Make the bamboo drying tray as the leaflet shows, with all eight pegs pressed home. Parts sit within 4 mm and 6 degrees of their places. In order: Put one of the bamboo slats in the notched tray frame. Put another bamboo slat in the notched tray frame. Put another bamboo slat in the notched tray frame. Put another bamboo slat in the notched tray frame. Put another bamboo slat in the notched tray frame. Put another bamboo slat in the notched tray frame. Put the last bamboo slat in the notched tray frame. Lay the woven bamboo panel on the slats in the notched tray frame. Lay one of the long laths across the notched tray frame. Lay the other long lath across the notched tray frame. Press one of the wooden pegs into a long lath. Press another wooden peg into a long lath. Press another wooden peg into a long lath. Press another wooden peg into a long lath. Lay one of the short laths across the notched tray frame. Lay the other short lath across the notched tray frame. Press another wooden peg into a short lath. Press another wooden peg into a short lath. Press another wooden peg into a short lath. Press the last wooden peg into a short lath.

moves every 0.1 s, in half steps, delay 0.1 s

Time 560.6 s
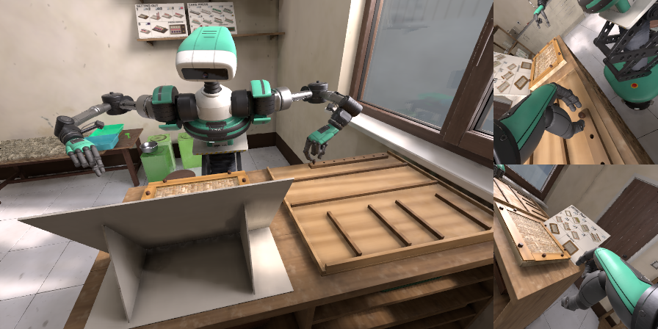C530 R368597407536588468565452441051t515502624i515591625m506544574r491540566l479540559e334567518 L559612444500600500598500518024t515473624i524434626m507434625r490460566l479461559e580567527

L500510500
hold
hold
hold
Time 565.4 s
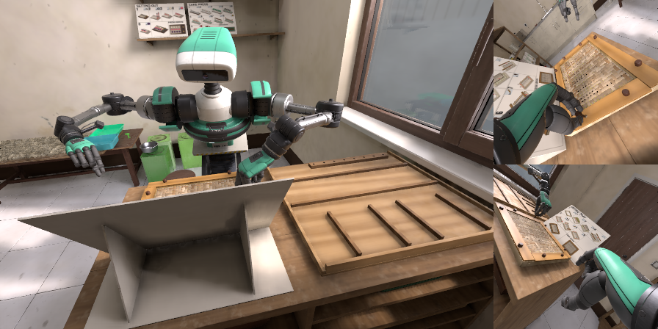C530 R368597407536588468565452441051t515502624i515591625m506544574r491540566l479540559e334568518 L493607387496600499598505518006t515464624i524444625m506443625r490457556l478458551e570571454

hold
L498502501502500499500
L496504501503500497500
L496506501
L498504501t499491497i499505498
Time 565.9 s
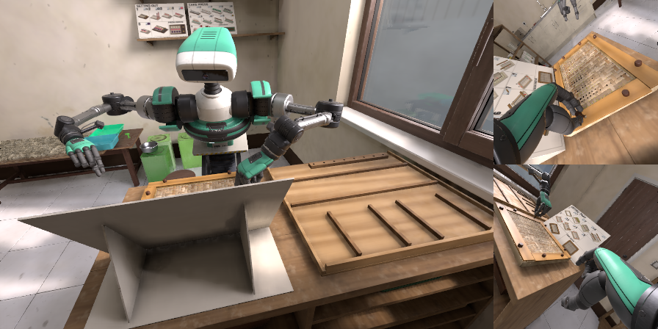C530 R368597407536588468565452441051t515502624i515591625m506544574r491540566l479540559e334568518 L493608388497600500598503518006t515464624i524444625m506443625r490457556l478458551e570571454

hold
hold
hold
hold
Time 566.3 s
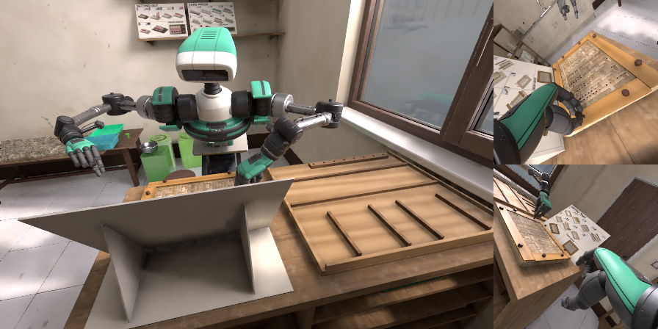C530 R368597407536588468565452441051t515502624i515591625m506544574r491540566l479540559e334568518 L492608388497600500598503518006t514464624i523445625m506443625r490457556l478458551e570571453

hold
L500502500
L501506502
L501508502
L501508502
L500504500e501494502
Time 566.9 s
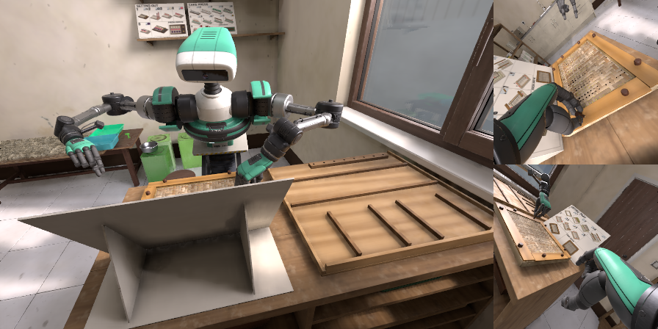C530 R368597407536588468565452441051t515502624i515591625m506544574r491540566l479540559e334568518 L492609388497600500598503518006t514464624i523445625m506443625r490457556l478458551e570572454

hold
hold
hold
L503500501
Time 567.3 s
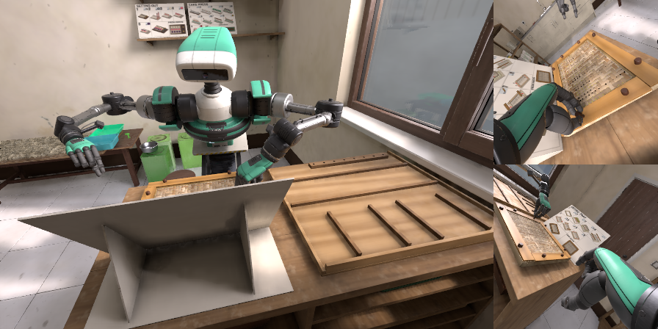C530 R368597407536588468565452441051t515502624i515591625m506544574r491540566l479540559e334567518 L492610388497600500598503518005t514464624i523445625m506443625r490457556l478458551e570571454

L504500500
hold
L502502499
L502504499
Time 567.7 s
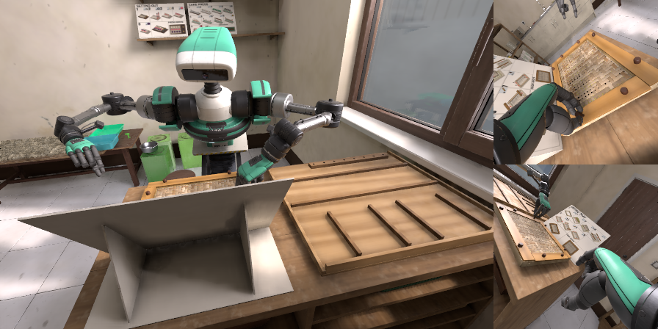C530 R368597407536588468565452441051t515502624i515591625m506544574r491540566l479540559e334567518 L493610388497600500598503518006t514464624i523445625m506443625r490457556l478458551e570571454

L500506500
L501508502
L501510502
L500508500
